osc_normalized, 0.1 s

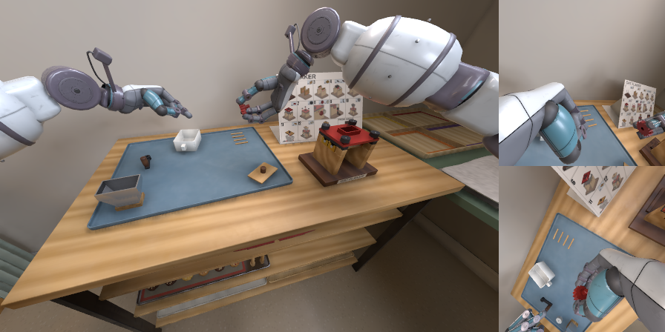R 777 -52 223, -2 94 -33, 25 -32 -91, 26, tips 21 32 153, 34 77 155, 9 80 154. L 802 138 196, 0 -80 -60, -100 0 0, 0, tips 30 -52 102, 26 -59 153, 8 -54 93. Camera 263 -9 402, 78 -8 -62, -11 -99 0

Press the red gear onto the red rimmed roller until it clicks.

[-0.018, -0.064, 0.014, -0.002, 0.003, 0.015, 0.80, 0.000, 0.000, 0.000, 0.000, 0.000, 0.000, 0.000, 0.000, 0.000, 0.000, 0.001, 0.000, 0.000, 0.000, 0.000, 1.00, 0.000, 0.000, 0.000, 0.000, 0.000, 0.000, 0.000, 0.000, 0.000]
